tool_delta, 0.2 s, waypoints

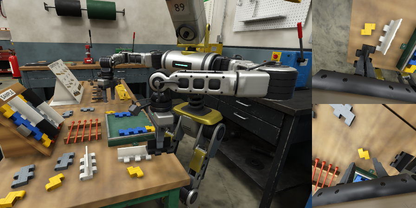R -266 316 948, 0 100 0, 49 0 87, 51. L 16 311 483, 0 100 0, -28 0 96, 4. Base. Camera 412, 1 34 94, 100 -2 0

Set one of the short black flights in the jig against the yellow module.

R500500500 L497538485500500500496 B500500500
